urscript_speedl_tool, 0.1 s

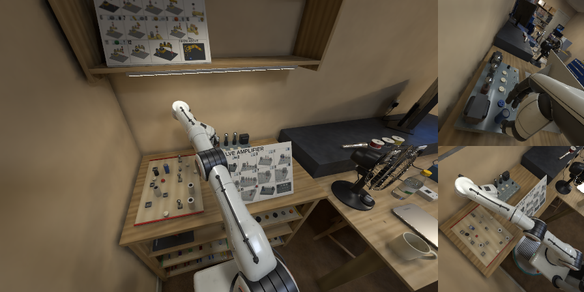R -78 581 772, -2 100 9, 100 3 -4, 43, tips 22 34 177, 34 98 178, 9 98 177, -14 57 94, -30 55 85. Base. Camera 1545, 0 61 79, 100 0 0

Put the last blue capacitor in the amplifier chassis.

speedl(in_tool([-0.012, -0.032, -0.071, 0.04, 0.00, -0.38]), a=5)
rq_move(175)
set_thumb([0.000, 0.000, 0.000])
set_index([0.000, 0.000, 0.000])
set_middle([0.000, 0.000, 0.000])
set_ring([0.000, 0.000, 0.000])
set_little([0.000, 0.000, 0.000])
set_base([0.000, 0.000, 0.00])
